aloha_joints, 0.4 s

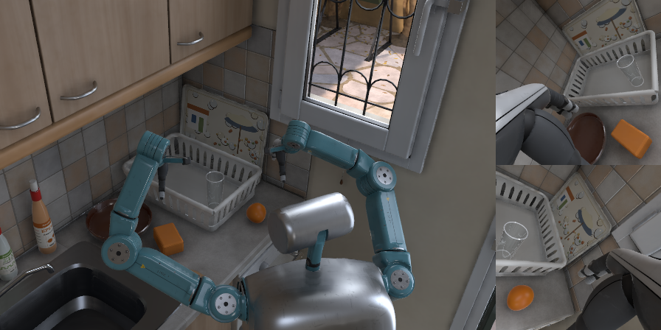R joints 139 8 -76 74 -98 103 -114, 543 -8 1189, 3 0 -100, 100 -3 3, 96, tips 15 -12 123, 21 106 124, 4 106 125. L joints 148 61 -71 90 93 -115 30, 442 378 1240, 0 0 -100, -100 0 0, 96, tips 15 12 123, 21 -106 124, 4 -106 125. Torso joints 180. Camera -846 409 2208, 80 -18 -57, -19 -98 4
[2.586, 1.072, -1.235, 1.566, 1.631, -2.010, 0.519, 1.00, 0.015, 0.012, 0.123, 0.021, -0.106, 0.124, 0.004, -0.106, 0.125, 2.422, 0.139, -1.331, 1.299, -1.715, 1.792, -1.983, 1.00, 0.015, -0.012, 0.123, 0.021, 0.106, 0.124, 0.004, 0.106, 0.125, 0.180]

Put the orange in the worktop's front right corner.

[2.585, 1.073, -1.235, 1.567, 1.631, -2.010, 0.519, 1.00, 0.015, 0.012, 0.123, 0.021, -0.106, 0.124, 0.004, -0.106, 0.125, 2.317, 0.081, -1.527, 1.421, -1.882, 1.658, -1.704, 1.00, 0.015, -0.012, 0.123, 0.021, 0.106, 0.124, 0.004, 0.106, 0.125, 0.180]
